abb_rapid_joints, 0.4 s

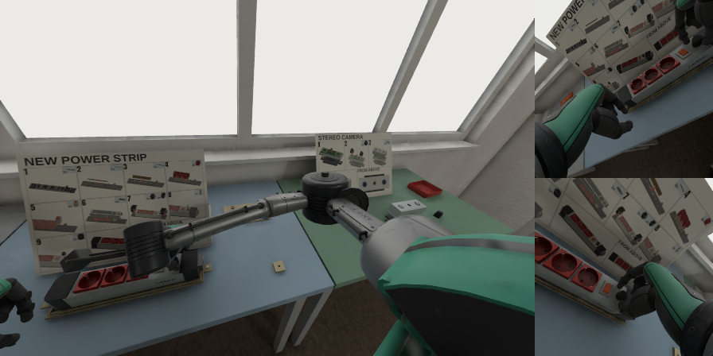R joints 81 30 -88 116 36 -98 101, 469 -34 69, 0 1 -100, 95 -32 0, 9, tips 6 30 125, 25 65 126, 7 44 70, -10 41 62, -21 40 56. L joints 66 75 -67 132 53 -61 45, 451 199 102, 0 0 -100, -96 29 0, 6, tips 15 -31 125, 16 -62 126, 6 -43 74, -10 -40 66, -21 -39 60. Torso joints 218. Base. Camera 145 -52 507, 66 -51 -55, -57 -82 9
T_ROB_R: MoveAbsJ [80.8,29.9,-88.2,115.5,36.3,-98.1,101.1], vmax, fine, tool0;
T_ROB_R: g_MoveTo 9.5;
T_ROB_R: Set_thumb [5.8,29.7,124.6];
T_ROB_R: Set_index [24.7,64.6,125.7];
T_ROB_R: Set_middle [6.8,43.8,70.1];
T_ROB_R: Set_ring [-9.7,40.9,62.2];
T_ROB_R: Set_little [-21.1,39.6,55.8];
T_ROB_L: MoveAbsJ [66.4,75.3,-67.1,132.2,52.9,-61.1,45.4], vmax, fine, tool0;
T_ROB_L: g_MoveTo 6.4;
T_ROB_L: Set_thumb [14.9,-31.1,124.8];
T_ROB_L: Set_index [15.7,-61.8,125.8];
T_ROB_L: Set_middle [6.4,-43.3,74.0];
T_ROB_L: Set_ring [-9.9,-40.0,66.0];
T_ROB_L: Set_little [-21.0,-39.4,59.6];
Set_torso [218.4];
Set_base [0.0,0.0,0.0];

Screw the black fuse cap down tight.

T_ROB_R: g_MoveTo 0.0;
T_ROB_R: Set_thumb [8.2,44.3,123.7];
T_ROB_R: Set_index [24.4,50.4,123.6];
T_ROB_R: Set_middle [6.8,43.8,71.7];
T_ROB_R: Set_ring [-9.7,40.8,63.4];
T_ROB_R: Set_little [-21.0,39.9,57.6];
T_ROB_L: MoveAbsJ [66.4,75.2,-67.1,132.1,52.9,-61.0,45.3], vmax, fine, tool0;
T_ROB_L: g_MoveTo 6.2;
T_ROB_L: Set_thumb [15.1,-31.9,124.8];
T_ROB_L: Set_index [15.6,-62.1,125.8];
T_ROB_L: Set_middle [6.3,-43.3,74.0];
T_ROB_L: Set_little [-21.6,-39.2,58.9];
